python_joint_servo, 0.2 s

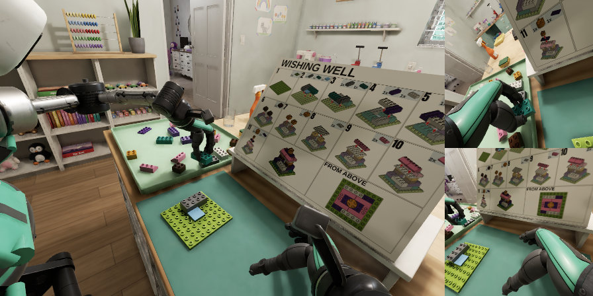R joints 91 108 -83 125 -51 32 -172, 463 -292 63, 0 70 -72, 100 0 0, 96, tips 15 -12 123, 21 106 124, 4 106 125, -13 107 122, -28 104 102. L joints 103 31 -79 110 50 -97 85, 565 39 71, 1 0 -100, -98 -20 -1, 19, tips 14 -28 125, 24 -62 126, 6 -63 125, -10 -43 56, -22 -42 51. Torso joints 105. Camera 222 -382 393, 63 62 -48, 72 -70 4
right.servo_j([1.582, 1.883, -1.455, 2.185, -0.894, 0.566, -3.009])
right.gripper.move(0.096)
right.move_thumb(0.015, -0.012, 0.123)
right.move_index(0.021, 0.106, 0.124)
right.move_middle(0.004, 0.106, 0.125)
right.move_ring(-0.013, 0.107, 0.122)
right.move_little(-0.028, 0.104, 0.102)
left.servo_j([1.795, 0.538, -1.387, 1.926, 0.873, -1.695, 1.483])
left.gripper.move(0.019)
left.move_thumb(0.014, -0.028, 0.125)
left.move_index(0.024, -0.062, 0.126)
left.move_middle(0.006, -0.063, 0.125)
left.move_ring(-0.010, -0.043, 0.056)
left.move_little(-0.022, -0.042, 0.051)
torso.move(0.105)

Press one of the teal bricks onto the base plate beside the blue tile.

right.servo_j([1.583, 1.884, -1.455, 2.185, -0.893, 0.567, -3.009])
left.servo_j([1.802, 0.440, -1.397, 1.937, 0.874, -1.729, 1.524])
left.gripper.move(0.005)
left.move_thumb(0.017, -0.055, 0.115)
left.move_index(0.021, -0.048, 0.121)
left.move_middle(0.006, -0.050, 0.119)
left.move_little(-0.021, -0.041, 0.051)
